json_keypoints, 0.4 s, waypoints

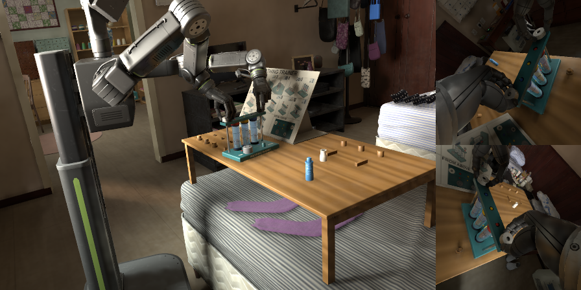R 442 -99 375, 0 0 -100, 85 -53 0, 20, tips 10 26 104, 18 57 106, 4 59 106, -10 51 103, -23 53 92. L 599 -42 374, -1 0 -100, 21 98 0, 20, tips 13 -23 104, 20 -55 105, 4 -56 105, -9 -34 48, -18 -35 44. Base. Camera 107 -1346 698, 22 92 -31, 96 -26 -10
{"right": {"points": [441.7, -99.1, 494.6, 424.5, -88.4, 374.6, 458.5, -109.5, 374.5], "thumb": [10.0, 25.5, 103.9], "index": [18.3, 57.0, 105.6], "middle": [3.6, 59.4, 105.8], "ring": [-10.4, 51.4, 102.5], "little": [-23.2, 53.2, 91.6]}, "left": {"points": [599.6, -42.1, 494.4, 602.7, -22.6, 374.4, 594.6, -61.5, 374.4], "thumb": [12.9, -23.0, 104.3], "index": [20.4, -54.9, 105.1], "middle": [4.3, -55.7, 105.4], "ring": [-8.6, -34.4, 48.1], "little": [-18.1, -34.7, 43.6]}, "base": [0.0, 0.0, 0.000]}

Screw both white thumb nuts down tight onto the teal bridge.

{"right": {"points": [442.0, -99.3, 495.0, 430.9, -92.6, 375.0, 452.2, -105.9, 374.9], "thumb": [19.3, 47.6, 95.9], "index": [16.6, 43.8, 101.6], "middle": [3.8, 49.6, 102.7], "ring": [-10.4, 51.3, 102.5]}, "left": {"points": [599.7, -41.8, 494.7, 601.4, -29.6, 374.7, 596.4, -53.7, 374.7], "thumb": [14.8, -45.4, 96.6], "index": [18.4, -43.1, 101.3], "middle": [4.9, -43.7, 100.8], "ring": [-8.6, -35.4, 47.1], "little": [-18.1, -34.7, 42.6]}}
